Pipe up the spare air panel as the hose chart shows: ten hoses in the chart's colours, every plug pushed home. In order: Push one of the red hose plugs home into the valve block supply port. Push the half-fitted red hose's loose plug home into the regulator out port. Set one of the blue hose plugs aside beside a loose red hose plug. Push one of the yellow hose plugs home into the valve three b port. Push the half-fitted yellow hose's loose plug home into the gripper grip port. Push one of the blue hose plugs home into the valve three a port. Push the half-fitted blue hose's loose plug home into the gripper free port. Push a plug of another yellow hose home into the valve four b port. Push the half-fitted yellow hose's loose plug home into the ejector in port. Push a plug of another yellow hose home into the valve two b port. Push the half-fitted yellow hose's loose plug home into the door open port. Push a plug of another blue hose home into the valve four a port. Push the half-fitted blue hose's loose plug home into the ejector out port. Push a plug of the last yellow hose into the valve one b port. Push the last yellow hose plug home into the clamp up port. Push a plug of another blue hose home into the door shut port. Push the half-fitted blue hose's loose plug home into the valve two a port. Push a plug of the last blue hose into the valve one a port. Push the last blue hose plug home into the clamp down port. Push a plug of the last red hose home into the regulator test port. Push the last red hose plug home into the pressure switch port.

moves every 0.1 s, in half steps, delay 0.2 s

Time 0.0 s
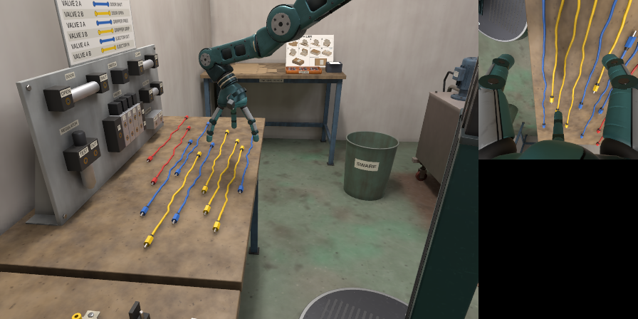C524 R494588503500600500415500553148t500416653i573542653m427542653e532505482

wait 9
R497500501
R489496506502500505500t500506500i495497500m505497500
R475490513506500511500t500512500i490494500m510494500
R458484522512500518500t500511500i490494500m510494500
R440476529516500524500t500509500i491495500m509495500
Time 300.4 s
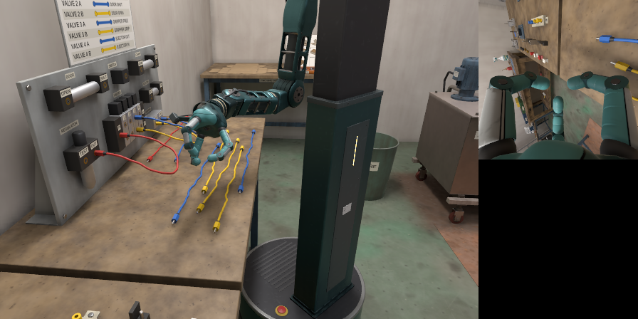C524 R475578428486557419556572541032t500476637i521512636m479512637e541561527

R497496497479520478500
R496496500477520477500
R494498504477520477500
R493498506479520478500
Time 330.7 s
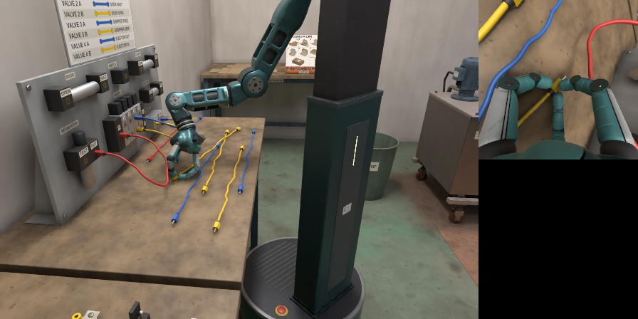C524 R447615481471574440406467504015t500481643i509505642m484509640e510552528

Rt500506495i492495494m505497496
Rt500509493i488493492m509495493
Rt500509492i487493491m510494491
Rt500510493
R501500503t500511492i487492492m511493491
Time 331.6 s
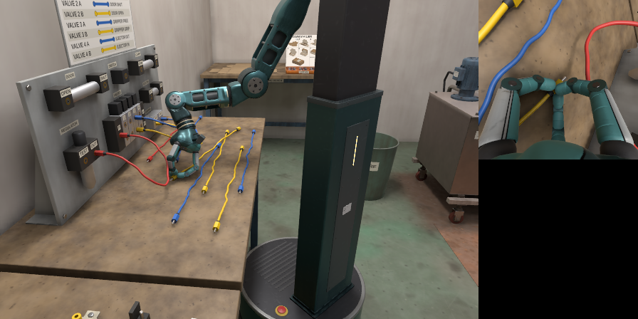C524 R447614482471575441406467504006t500486640i502501634m485508640e511553528

R500476500
R500488500
hold
hold
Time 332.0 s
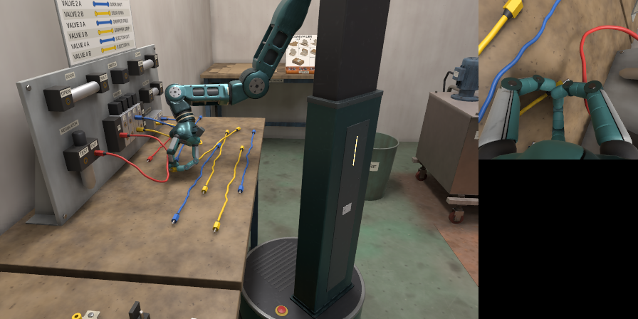C524 R447609482471575441406467504006t500486640i497498631m486508640e512553528

R500500500
Rt500507495i505503505
hold
hold
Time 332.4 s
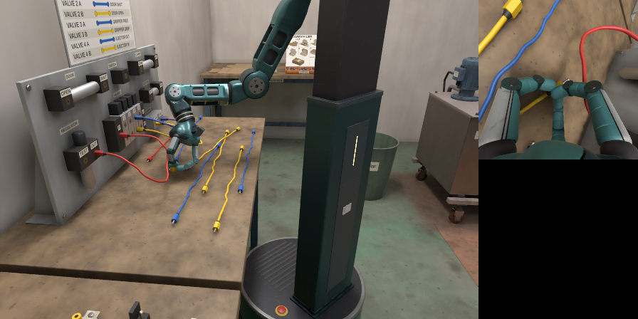C524 R447609481471575441406467504006t500486640i497498631m486508640e512553528

hold
Ri505503504
hold
hold
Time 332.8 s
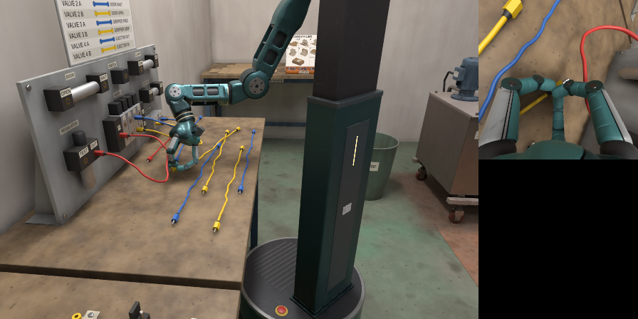C524 R447609481471575441406467504005t500486640i498499632m486508640e512553528

hold
hold
hold
hold
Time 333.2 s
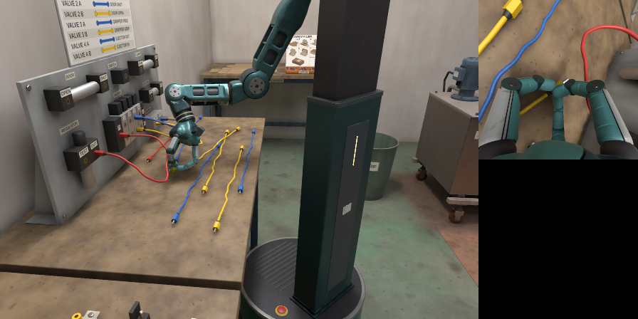C524 R447609481471575441406467504004t500486640i500500632m486508640e512553528

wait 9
Ri505503504
hold
hold
Ri505503504
hold
Ri505503504
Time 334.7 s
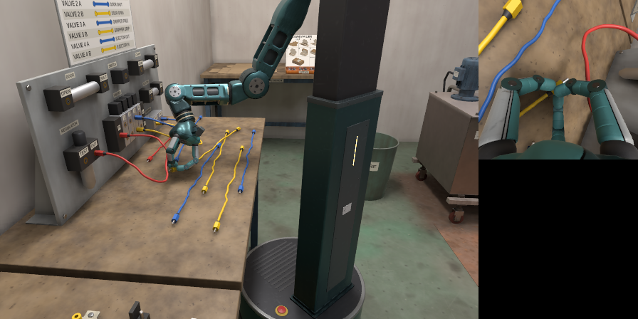C524 R447609481471575441406467504005t500486640i502501633m486508639e512553528

Ri505503504
hold
hold
hold
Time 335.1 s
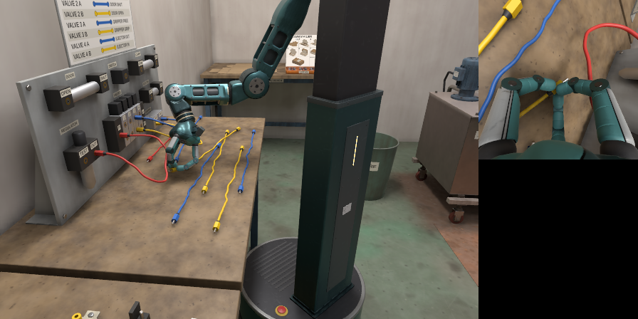C524 R447609481471575441406467504008t500486640i505503635m486508639e512553528

hold
hold
Ri500500503
Ri498499502
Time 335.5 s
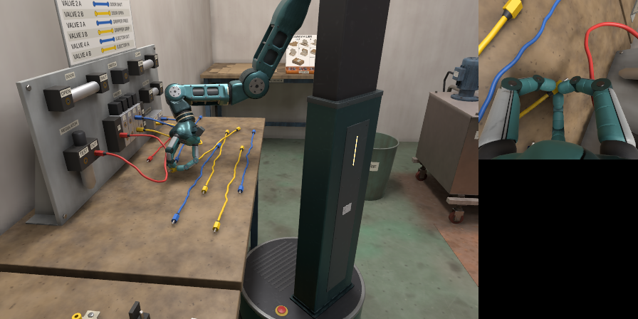C524 R447609481471575441406467504009t500486640i507504636m486508639e512553528

Ri497498502
Ri497498502
Ri498499502
Ri500500503
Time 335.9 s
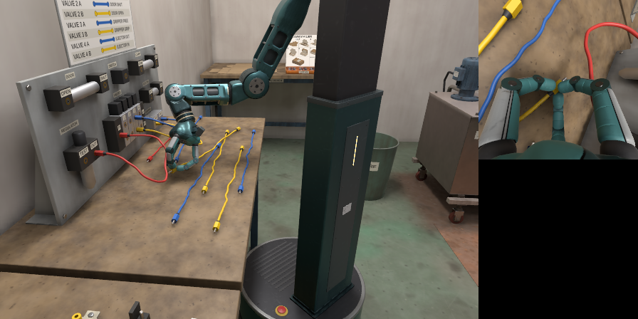C524 R447609481471575441406467504009t500486640i507504638m486508639e512553528

hold
Ri507504506
Ri509505506
Ri510506506
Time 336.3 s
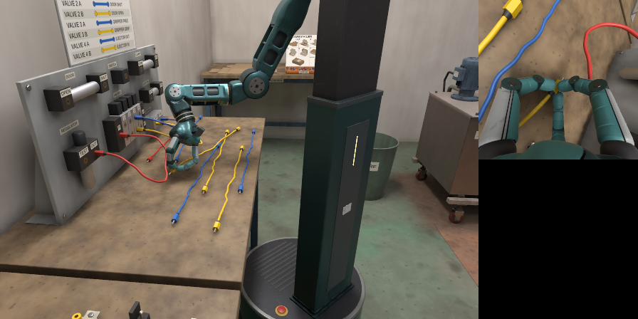C524 R447609481471575441406467504009t500486640i507504641m486508639e512553528

Ri509505505
Ri504503503
Ri498499500
hold
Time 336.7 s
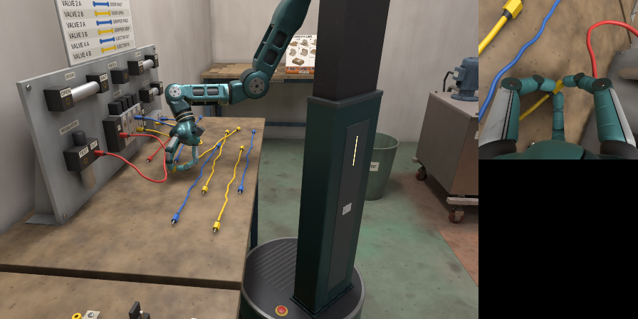C524 R447609481471575441406467504016t500486640i517510648m486508639e512553528

hold
hold
hold
Ri494497501
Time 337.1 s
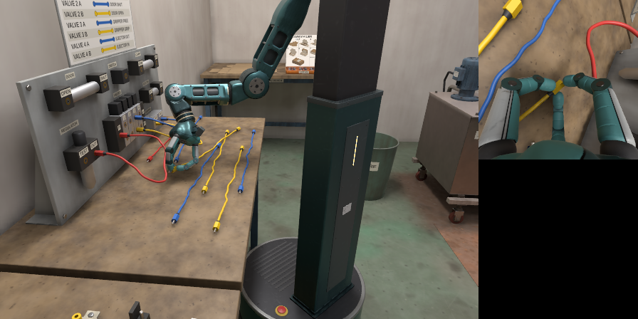C524 R447609481471575441406467504015t500486640i515509648m486508639e512553528

hold
hold
hold
Rm508495494
hold
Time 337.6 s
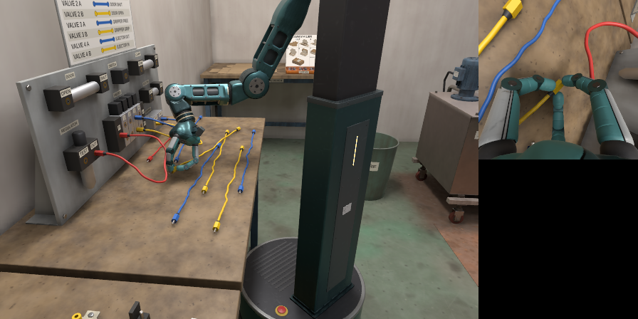C524 R447609481471575441406467504014t500486640i514508651m486508639e512553528

hold
hold
hold
hold
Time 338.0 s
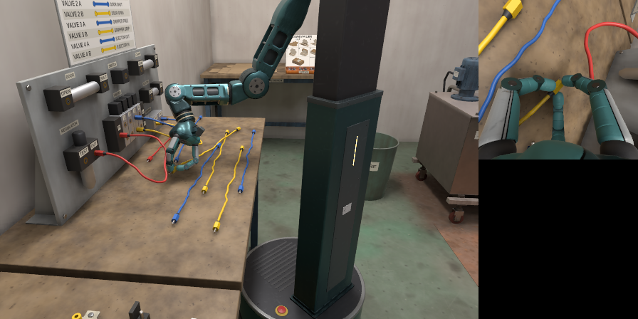C524 R447609481471575441406467504014t500487639i514508651m486508639e512553528

hold
hold
hold
hold
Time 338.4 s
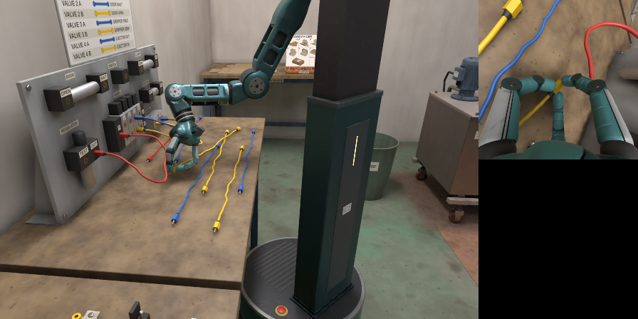C524 R447609481471575441406467504014t500487639i513508651m486508639e512553528

hold
hold
hold
hold
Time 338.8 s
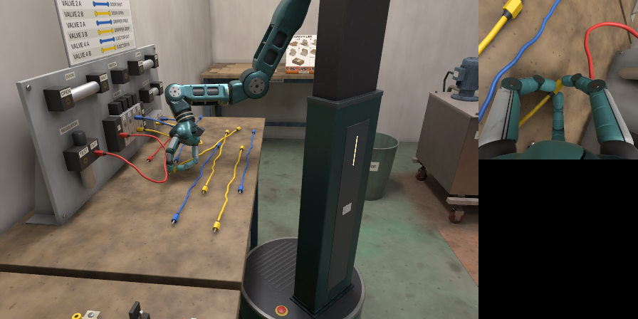C524 R447609481471575441406467504014t500487639i513508651m486508639e512553528

hold
hold
hold
hold
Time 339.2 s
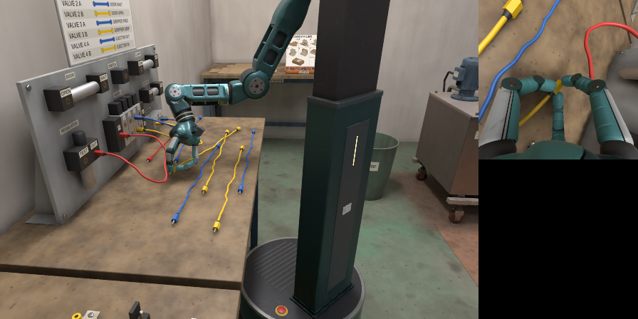C524 R447609481471575441406467504014t500487639i513508651m486508639e512553528

hold
hold
hold
hold
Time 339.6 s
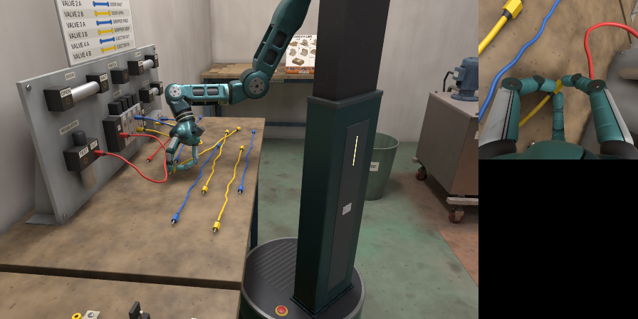C524 R447609481471575441406467504013t500487639i513508651m486508639e512553528

hold
hold
hold
hold
hold
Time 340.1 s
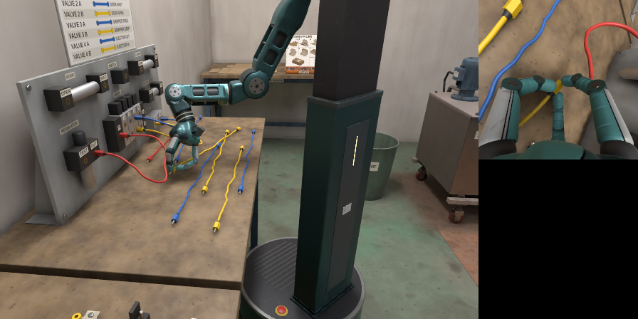C524 R447609481471575441406467504013t500487639i513508651m486508639e512553528

R500498500t500504497i485491484m505497496
R500496500t500506495i482489480m508495494
Rt500507495i482490481m509495493
Ri487493487
hold
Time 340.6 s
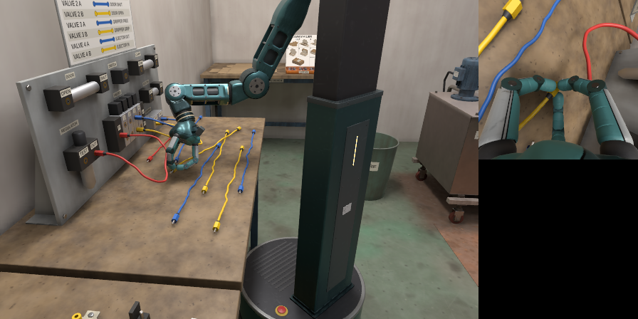C524 R447608481471575441406467504009t500487639i506503642m485509639e512553528

Ri491495492m510494493
hold
Ri491495493m503498501
Ri495497497m502499501
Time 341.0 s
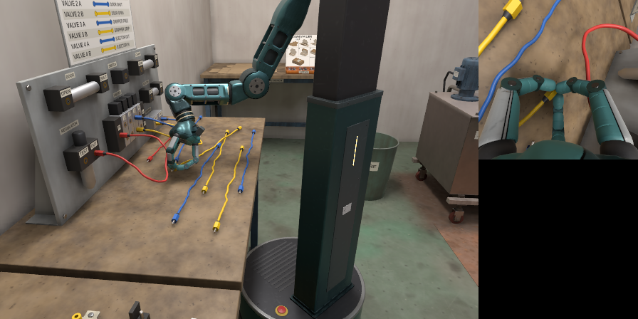C524 R447608481471575441406467504007t500486639i503502638m485509639e512553528

Rm502499500
Ri498499499
Ri497498498m504498497
Rm503499498
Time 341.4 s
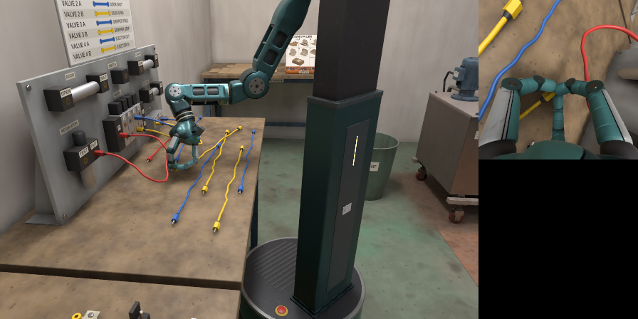C524 R447608481471575441406467504005t500488638i501501637m484509642e512553528

Rm502499499
hold
Rm502499500
hold
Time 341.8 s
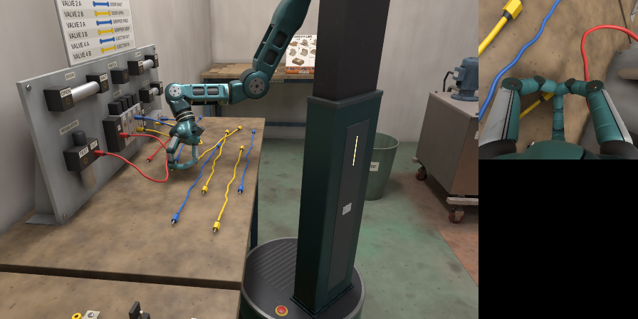C524 R447608481471575441406467504005t500488638i501501637m484509641e512553528

hold
hold
hold
Rt500498498i512507499m506497493
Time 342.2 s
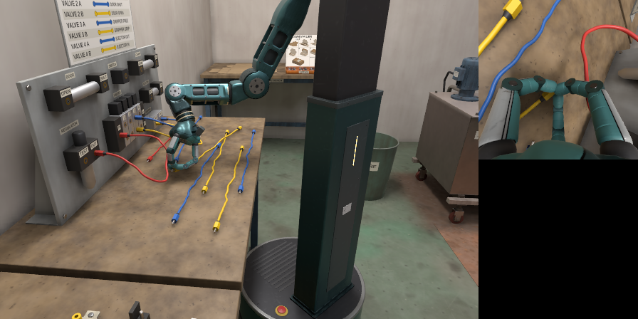C524 R447608481471575441406467504004t500488638i501501637m484509642e512553528

Rt500493499i520511499m501499492
Rt500487499i526515498m496502491
Rt500488500i523513498m494504494
Rt500493500i516509498m494504500
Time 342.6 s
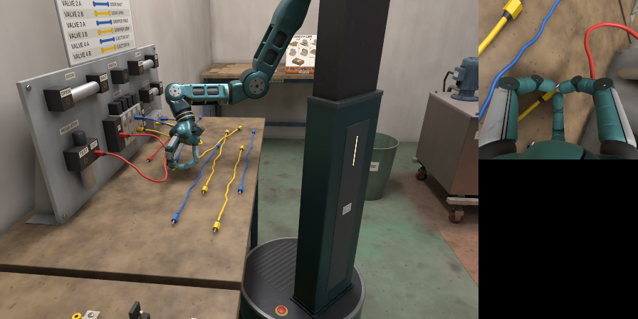C524 R447608481471575441406467504015t500484637i513507635m486508637e512553528

Rt500499500m497502503
Ri503502501
Ri499500502
Ri496498503m500500501
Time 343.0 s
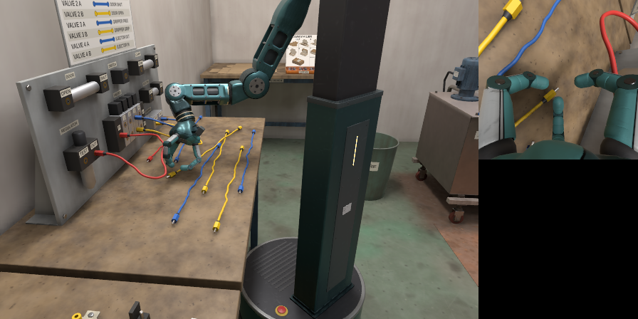C524 R447608481471575441406467504040t500475637i531518633m479512635e512553528

Ri494497502
Ri494496502
Ri494496501
Ri494497501
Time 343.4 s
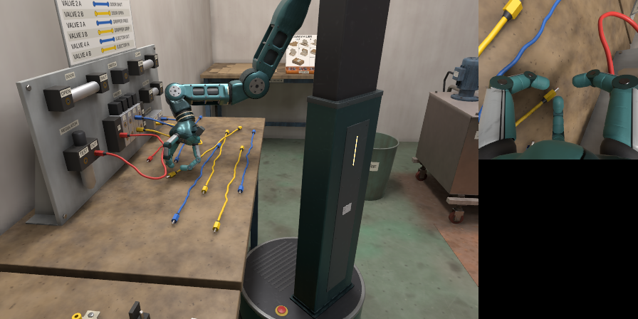C524 R447608481471575441406467504037t500476637i527516636m479512636e512553528

Ri495497500
hold
hold
hold
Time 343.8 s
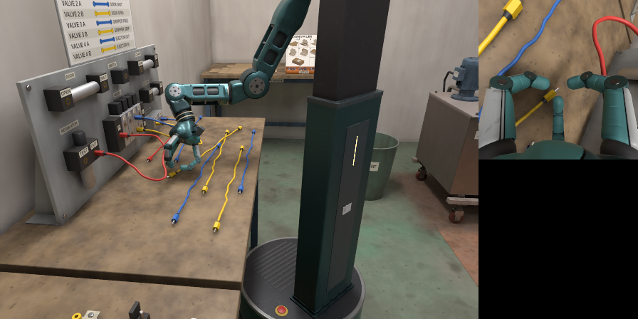C524 R447608481471575441406467504032t500476637i521512637m479512637e512553528

hold
hold
Ri501500500
hold
Ri501501500
hold
Ri502501500
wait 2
R495500511500504500500
R493502523500510500500
R488512530500514500500
R487524527500514500500
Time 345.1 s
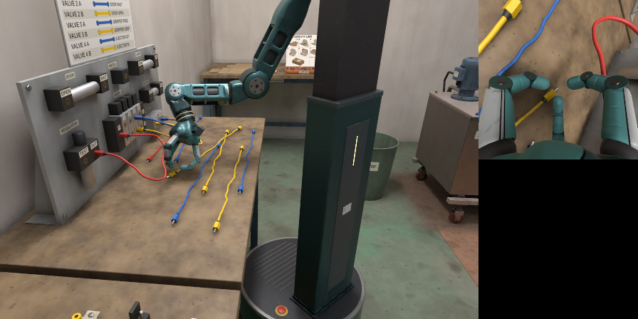C524 R447608482471575441406467505032t500476637i521512637m479512637e512553528

R489530515
R493532501500504500500
R495526496
R500516496500500500500
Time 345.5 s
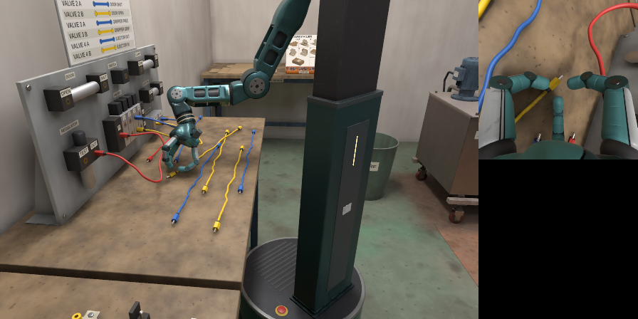C524 R445613487466575444407467513032t500476637i521512637m479512637e513554530

R501508498i501500499
hold
hold
Ri497499501
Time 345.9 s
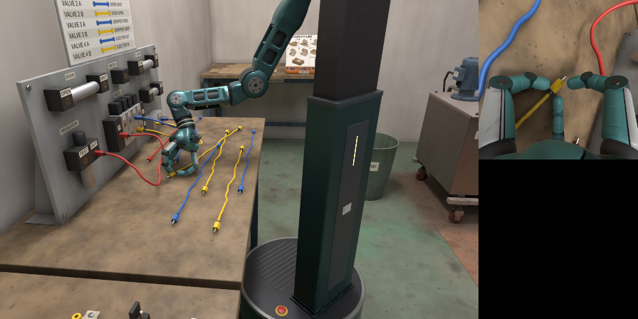C524 R444616487465575444407467514032t500477636i521512636m479512636e511553530

hold
hold
Ri497498501
hold
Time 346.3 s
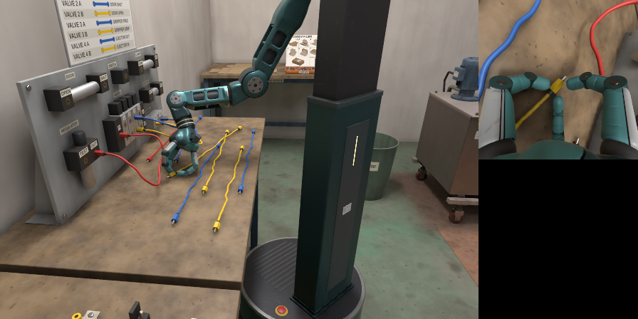C524 R444616487465575444407467513030t500476636i519511636m479512636e511553530

R500508500i497498501
hold
hold
hold
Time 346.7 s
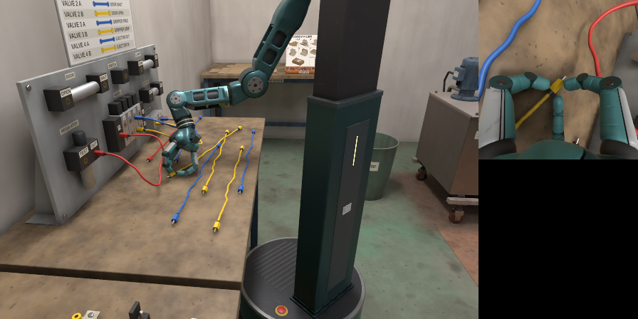C524 R444616487465575444407467513027t500476636i515509637m479512636e511553530

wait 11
Rt500503503i497498501m503499501
hold
hold
Ri497498501m501500501
Rt500499501
Ri497498500m500501501
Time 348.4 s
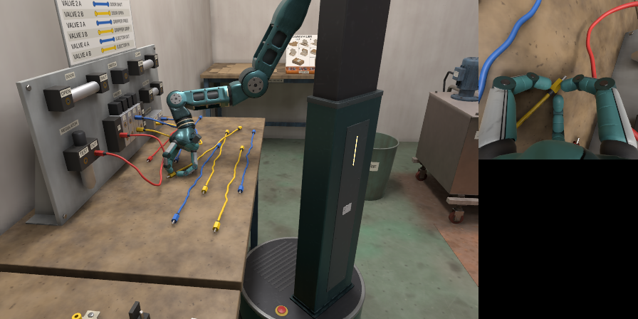C524 R444616487465575444407467514021t500479639i511507638m481511637e511553530

Ri497498500m499501501
hold
hold
Rt500509497i498499498m506497499
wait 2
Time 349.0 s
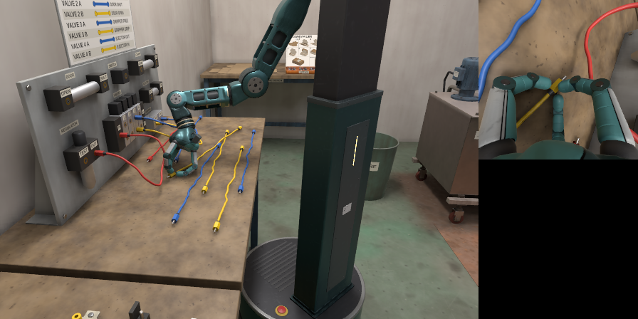C524 R444616487465575444407467514018t500479639i508505639m481511638e511553530

Rt500501499m505497500
Rt500503498i497498498m503499498
Rt500505496i493496495m506497495
Rt500508495i491495493m508495493
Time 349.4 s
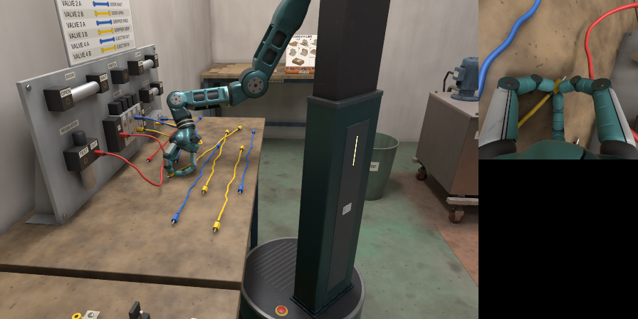C524 R444616487465575444407466514011t500484638i508505637m486508638e511553530

Ri491495494
hold
hold
hold
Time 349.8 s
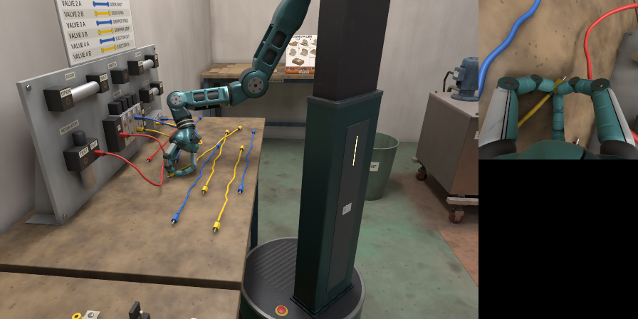C524 R444616487465575444407466514009t500484638i505503634m486508637e512553530

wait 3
Ri505503504m507496495
Ri505503504
hold
hold
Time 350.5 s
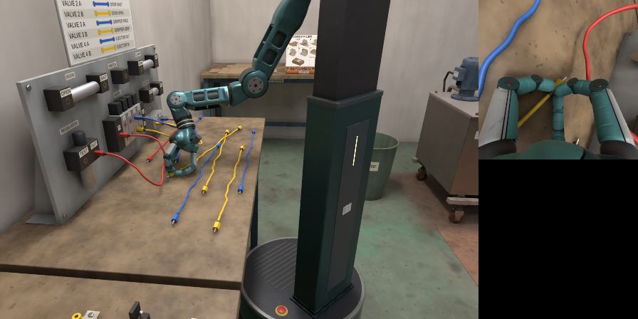C524 R444616487465575444407466513007t500485638i504502633m486508637e511553530

Ri501501502
Ri499500501m504498497
hold
hold
Ri497498500
hold
Rm503498497
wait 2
R500496500
R500486500
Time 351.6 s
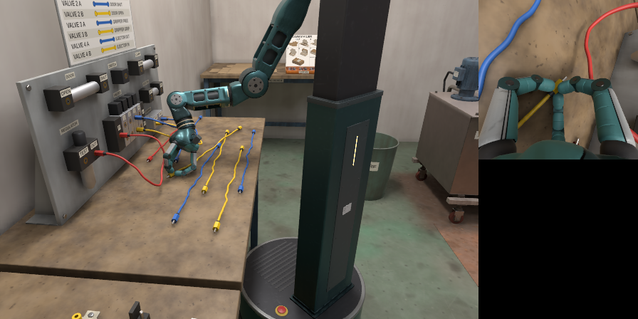C524 R444616487465575444407466514010t500485638i507504636m486508637e512553530

R501476498i500500502
R501470498
R502470501
R502476501i500500502
